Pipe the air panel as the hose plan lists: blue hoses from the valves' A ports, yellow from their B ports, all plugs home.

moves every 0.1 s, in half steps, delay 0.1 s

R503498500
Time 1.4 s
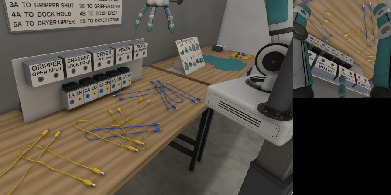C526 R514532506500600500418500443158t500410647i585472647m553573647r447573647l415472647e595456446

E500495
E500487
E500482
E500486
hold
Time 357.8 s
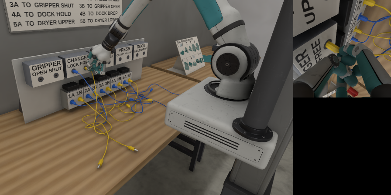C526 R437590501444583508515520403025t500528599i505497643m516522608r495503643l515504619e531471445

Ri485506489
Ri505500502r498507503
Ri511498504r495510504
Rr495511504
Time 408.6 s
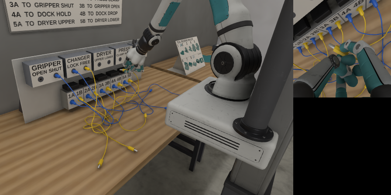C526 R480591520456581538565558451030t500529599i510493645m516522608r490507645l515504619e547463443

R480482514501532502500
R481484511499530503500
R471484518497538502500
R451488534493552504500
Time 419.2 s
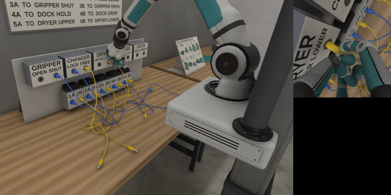C526 R462590533476582551530557423032t500529599i515495647m516522608r491513647l515504619e533472447

R548488467500502500500
R571482450498508501500
R585484444494516501500
R596502466490532506500
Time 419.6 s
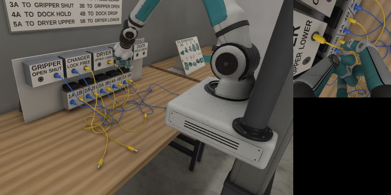C526 R476587524478583551525555420032t500528599i515495647m516522608r491513647l515504619e541463440

R600524496486548508500
R589544531489554509500
R575556558492556510500
R567562569492556510500
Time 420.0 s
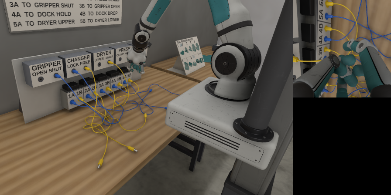C526 R495596529492586550488549414032t500529599i515495647m516522608r490513647l515504619e543465445

R566560570495556510500
R567558569499556510500
R566558567502554511500
R565560568503552512500
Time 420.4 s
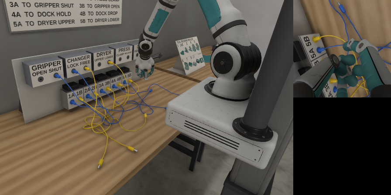C526 R512611546507587548445543429032t500529599i515495647m516522608r490513647l515504619e541476460

R560562569504548511500
R546570565505542509500
R526574559505534509500
R502566543503522505500
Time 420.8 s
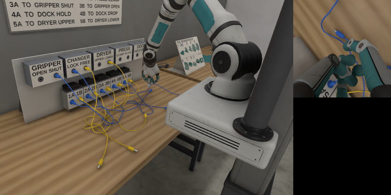C526 R520627560515587547424540450032t500529599i515495647m516522608r490513647l515504619e540491473

R488548526504508502500
R487524510
hold
R499496498500500500500
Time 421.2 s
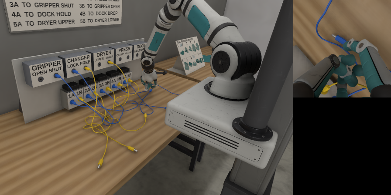C526 R518632563515587548422540451032t500529599i515495647m516522608r490513647l515504619e538498477

hold
hold
hold
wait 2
R499496498
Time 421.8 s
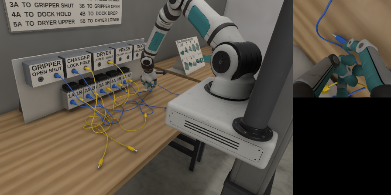C526 R518632563516587547422540452032t500529599i515495647m516522608r490513647l515504619e538498477

hold
hold
hold
R506508510
R512518521
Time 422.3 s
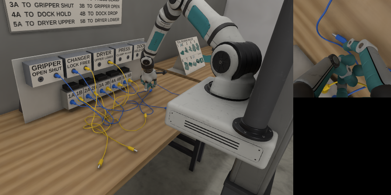C526 R518632563516587547422540451032t500529599i515495647m516522608r490513647l515504619e538499477

R514524524500502500500
R512524523
R509524515
R505522509
